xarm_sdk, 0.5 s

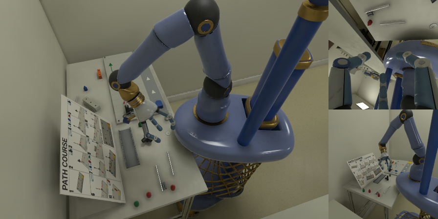R 271 170 211, -59 28 -76, -43 -90 0, 66, tips 0 -41 147, 35 21 147, -36 20 146. Base. Camera 238 611 868, 4 -64 -77, -100 -5 -1
arm.set_servo_cartesian([270.7, 170.1, 210.5, -179.8, 40.5, -25.3])
arm.set_gripper_position(395)
arm.move_thumb(0.0, -41.1, 146.5)
arm.move_index(35.4, 20.6, 146.7)
arm.move_middle(-35.7, 20.3, 146.4)
base.move(0.0, 0.0, 0.0)

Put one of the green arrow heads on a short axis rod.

arm.set_servo_cartesian([290.2, 264.5, 185.5, -171.3, 24.6, 22.1])
arm.set_gripper_position(398)
arm.move_thumb(0.0, -41.3, 146.5)
arm.move_index(36.1, 20.6, 147.0)
arm.move_middle(-36.1, 20.4, 146.5)
base.move(-0.1, 0.1, 0.0)
